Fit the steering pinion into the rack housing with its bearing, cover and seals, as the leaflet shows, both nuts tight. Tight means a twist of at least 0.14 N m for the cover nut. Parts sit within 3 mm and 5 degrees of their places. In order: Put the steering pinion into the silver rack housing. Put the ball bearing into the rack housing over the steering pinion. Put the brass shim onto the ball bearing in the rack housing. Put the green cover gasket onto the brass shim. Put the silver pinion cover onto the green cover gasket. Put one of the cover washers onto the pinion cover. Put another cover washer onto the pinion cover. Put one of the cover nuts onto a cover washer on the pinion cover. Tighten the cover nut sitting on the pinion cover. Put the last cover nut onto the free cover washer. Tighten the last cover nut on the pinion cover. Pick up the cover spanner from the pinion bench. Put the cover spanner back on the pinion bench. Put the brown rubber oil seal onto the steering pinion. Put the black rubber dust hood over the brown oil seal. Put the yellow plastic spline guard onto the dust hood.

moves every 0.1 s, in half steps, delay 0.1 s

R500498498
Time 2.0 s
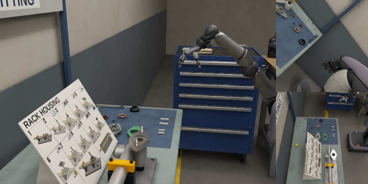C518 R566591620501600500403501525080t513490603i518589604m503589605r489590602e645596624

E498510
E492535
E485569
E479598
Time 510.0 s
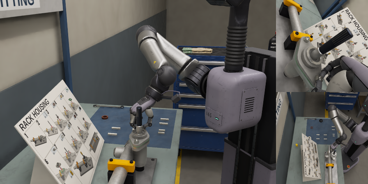C518 R501612477501600501405501469001t515527589i516546590m506537560r491534553e509544557

R506500499500576500500r500500498e503472422
R506500501500584500500i500494498m500500497r500500498
R506502501500588502500t500505499i500494498r500500498
R506500501502588502500t501505498m500500498r500501498e505486420
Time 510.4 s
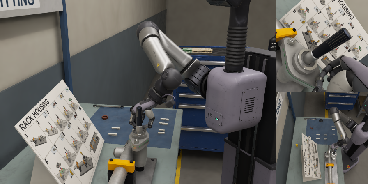C518 R501612477501600500401501516000t514528589i516545591m506538557r491534551e510538544

R508500499502584500500i501493497m499500498r500501498
R508500499500576500500t501501500i500499500m499499506r500499506
R506500499500564500500t501504499i501497498m499499505r500499505
R506500499500542500500t501507498i501494497m500499501r500500501e499504472
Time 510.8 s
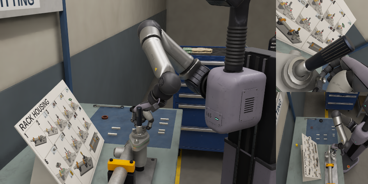C518 R501612477501600500422501562001t514528590i516545591m505537559r491534552e511536531

Rt501506498i501498498
R504500498500506500500t500501500i499501500m500500499r500500499
Rt500497500i499505500m500500502r500499502
Rt500490501i498510501r500499503
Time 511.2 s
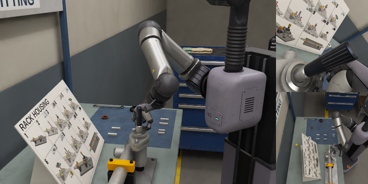C518 R501612477501600500431501572001t514528590i516547591m506537559r491534552e511537528

Rt500490501i499512500m500499502
Rt500495501i499508500r500500502
R500500498t500499500
Rm500500501
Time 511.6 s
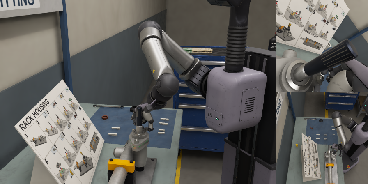C518 R502612477501600500431501572015t514520591i514559591m506536562r491533555e511537528

R500500498500496500500
R500498500500472500500
R500498502500444500500e499500538
R500498500500416500500
R500498500500402500500e493510578
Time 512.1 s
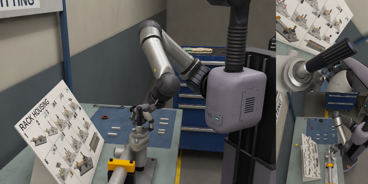C518 R501612477501600500420501560015t514520590i514559591m506536562r491533555e511536531

R500498498500394502500
R500500498500394502500
R500498498500400500500e491538600
R500498498500414500500
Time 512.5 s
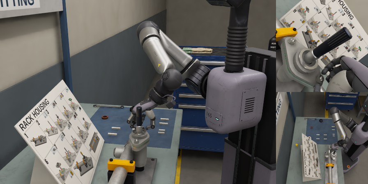C518 R501612477500600501400500501015t514520590i514559591m506536562r491533555e510539546

R500498498500446500500
R500500498500474500500
hold
hold
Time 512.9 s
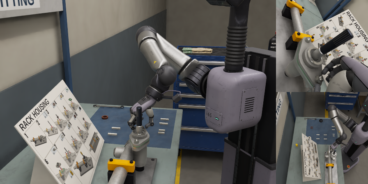C518 R502612477500600501408501462015t514520590i514559591m506536562r491533555e509544557

hold
Rt500504500i500496500
Rt501505500i501495500
Ri501495500
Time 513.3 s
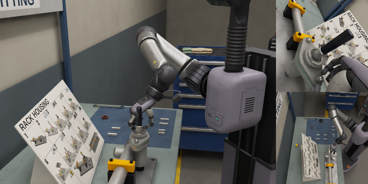C518 R502612477500600501408501461012t514522590i514557592m506536562r491533555e509545558

Ri500495500
Ri500495500
Rt500501500i501495500
Rt500502500i501495500
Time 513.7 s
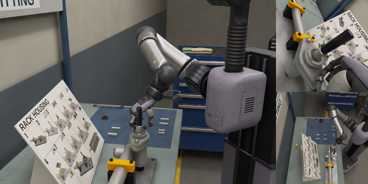C518 R502612477500600501408501461006t515525590i515551592m506536562r491533555e509545558

Rt500503500i500499500
Rt500504500i500501500
Rt500500499i500498499
R502500498500504500500t500502498i501494498m500500498r500500499
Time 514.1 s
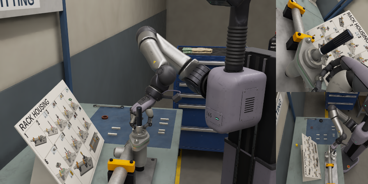C518 R502612477500600501408501461003t515527591i515550592m506537563r491533555e509545558

R502500498500522500500t500505497i501492496m500500497r500500497
R504500498500544500500i501493497
R504500498500564500500t500505498i501494497m500500497
R504500498500576500500i501495498r500500498e503472424
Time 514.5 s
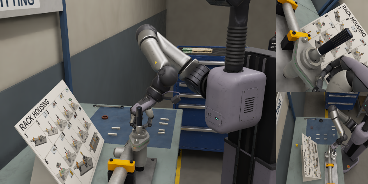C518 R501612477501600501402501478000t514529589i516546590m506537560r491534553e509542554

R506500501500584500500t501504499m500500497r500500498
R506500501500588500500i501495498r500500498
R506500501502586502500m500500497r500500498e505488422
R506500501502584502500t501505498r500501498
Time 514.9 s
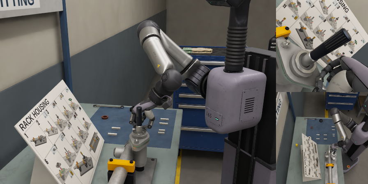C518 R501612477501600500405501530000t514529589i516546591m506537557r491534550e510537540

R506500499500576500500t501506498i500494497m500500498r500501498
R506500499500564500500m500500498e500502456
R504500498500542500500m500500498r500501498
Rt501505498i501494497r500501499
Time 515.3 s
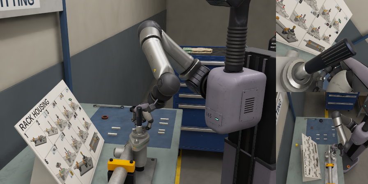C518 R501612477501600500427500569000t514530590i516546591m506537554r491535548e511537530

R504500500t501502499i500498499m499500501r500500501
Rt501495501i499507500m499500505r500499505
Rt500491501i498512500m499499507r501498506
Ri498512501m500499507r500499506
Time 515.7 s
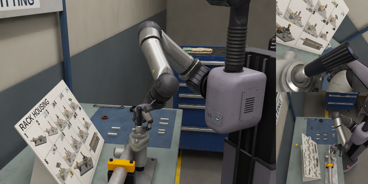C518 R501612477501600500431500572004t514526590i515549591m505537557r491534551e510537528

Rr500500504
Rt500498500
hold
R500498498500496500500
R500498498500472500500
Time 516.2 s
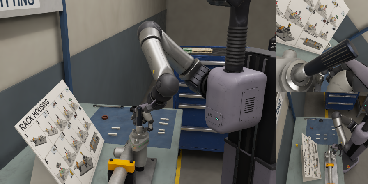C518 R502612478501600500431500572015t514520590i514559592m505536563r491534555e510537528

R500498498500442500500
R500498500500416500500e495504560
R500498500500402500500
R498500500500394500500
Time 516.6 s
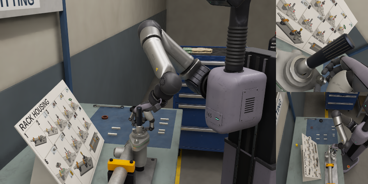C518 R501612477501600501413501548015t514520590i514559592m505536563r491534556e510537533

R498500500500394500500e491530602
R500500498500402500500
R502498498500416502500
R502498498500444502500
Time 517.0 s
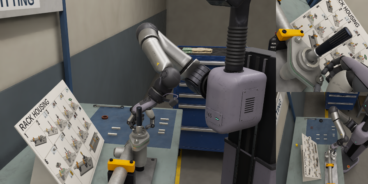C518 R501612477501600501401501485015t514520590i514560592m505536563r491534556e509541551

Ri500498499
hold
hold
hold
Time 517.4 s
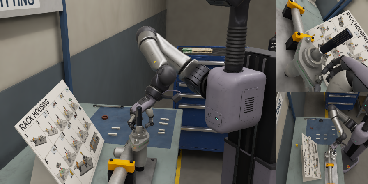C518 R502612477500600501408500461015t514520590i514559592m505536563r491534556e509544558

Rt501504500i501496500
Rt501505500i501495500
Ri501495500
Ri500495500
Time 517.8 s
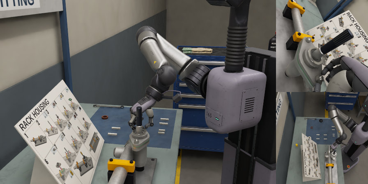C518 R502612477500600501408500462011t514523590i515556591m505536563r491534556e509544558

Ri500495500
Rt500502500i501495500
Rt500503500i501495500
Rt500503500i500501500
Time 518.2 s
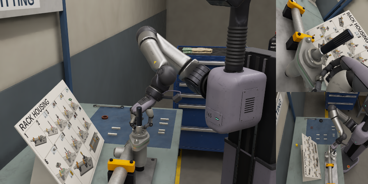C518 R502612477500600501408500462005t515525590i515550592m505536563r491534556e509544558

Rt500503500
Rt500501499i500497499m500500499
Rt500503498i501493498m500500497r500500498
Rt499500500i500499500m499500500r501500500
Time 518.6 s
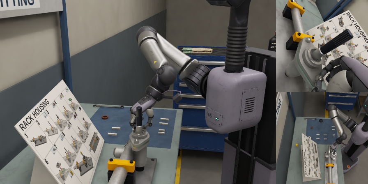C518 R502612477500600501408500462003t515528591i515551592m506537563r491534556e509544558

Rt500503500i500498499m499500500
Rt500506499i500496498m500500498r500500498
Rt501508497i501494496
Ri501494497
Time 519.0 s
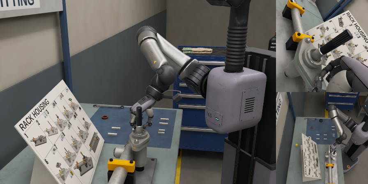C518 R502611477500600501408500462001t515529590i515549592m505537562r492534555e509544558

R502500498500504500500i501495498m500500497r500500498
R502498500500522500500r500500498
R502498500500542500500m500500497r500500498e498482458
R502498500500562500500t501506498r500500498
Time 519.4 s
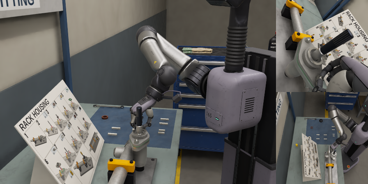C518 R502612477500600501406500466000t515531589i516547591m506537558r492534552e509544556

R502498500500576500500m500500497r500500498
R502500498500584500500r500500498
R504500498500588500500m500500498r500501498e505482418
R504500500500586500500m500500498
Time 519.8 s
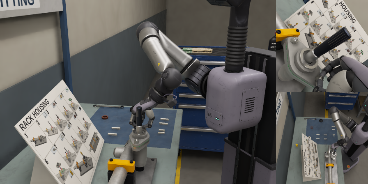C518 R501612477501600501400501509000t514530590i516546591m506537555r492534549e509538544

R502500500500584500500i501495498m500500498r500501499
R502500500500576500500r500501499e501498444
R502500498500564500500
R502500498500540500500
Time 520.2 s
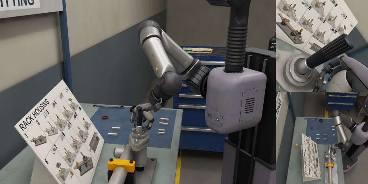C518 R501612477501600500419501558000t514531590i516546591m506537553r492535548e510537531

Rt501505498i500497498m500500501r500500501
R502500500500506500500t501501500i499500500m500499503r500499503
Rt500497500i499503500m500499504r500499504
Rt500494501i499507501m500499504r500499504
